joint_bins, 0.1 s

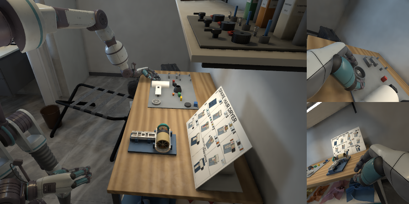R joints -4 43 -38 123 22 -9 60, 383 4 67, 8 86 -50, 97 5 25, 6, tips 22 45 153, 30 71 155, 6 71 154. L joints 0 85 -68 67 127 50 81, 303 992 27, 91 7 -40, 8 -100 0, 36, tips 21 -19 153, 21 -97 155, 9 -54 93. Torso joints 560. Base. Camera 817 -338 728, -31 77 -56, 92 38 2

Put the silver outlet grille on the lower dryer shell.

128 128 128 128 128 128 128 14 128 128 128 128 128 128 128 128 128 128 128 128 128 128 128 128 66 128 127 128 128 129 128 128 128 128 128 128 128 128
